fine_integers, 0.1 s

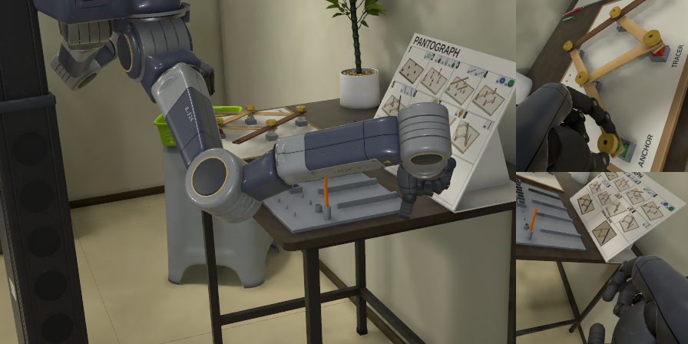R 359 -522 134, 6 30 -95, 70 67 26, 16, tips 18 25 107, 17 68 108, 6 43 74, -10 40 66, -22 39 60. L 438 522 68, 2 -1 -100, -68 73 -3, 4, tips 4 -34 124, 25 -62 125, 6 -45 69, -10 -42 62, -21 -41 56. Base. Camera -366 -1539 629, 40 86 -33, 90 -44 -6
35943,-52177,13388,-11662,-28134,-4704,1574,1763,2499,10668,1734,6831,10829,574,4316,7430,-983,3975,6558,-2169,3857,6003,43788,52190,6834,-11408,29072,-323,436,408,-3399,12413,2547,-6175,12529,630,-4494,6947,-1019,-4209,6209,-2131,-4072,5617,0,0,0

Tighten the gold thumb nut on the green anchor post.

35947,-52159,13396,-11662,-28134,-4705,1615,1757,2492,10672,1731,6828,10823,571,4318,7442,-985,3965,6485,-2122,3927,5962,43805,52202,6787,-11399,29077,-328,0,14,-3656,12356,2884,-5928,12474,626,-4497,6917,-1025,-4202,6170,-2128,-4079,5577,0,3,1
